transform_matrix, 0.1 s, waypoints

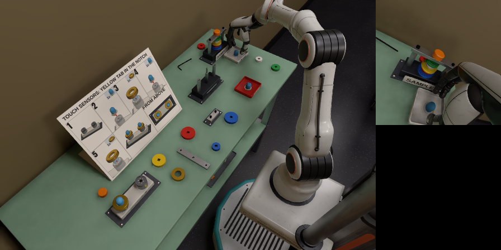R 575 -476 902, 0 0 -100, 94 -34 0, 50, tips 21 31 176, 34 102 178, 9 102 178, -14 57 94, -30 56 84. Camera 134 556 1749, 35 -47 -81, -82 -57 -2
matrix: 0.342 0.940 0.000 0.575 0.940 -0.342 0.001 -0.476 0.001 0.000 -1.000 0.902; gripper: 0.050; thumb: 0.021 0.031 0.176; index: 0.034 0.102 0.178; middle: 0.009 0.102 0.178; ring: -0.014 0.057 0.094; little: -0.030 0.056 0.084

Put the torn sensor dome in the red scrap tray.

matrix: 0.343 0.939 0.000 0.574 0.939 -0.343 0.003 -0.475 0.003 -0.001 -1.000 0.889; ring: -0.014 0.057 0.093
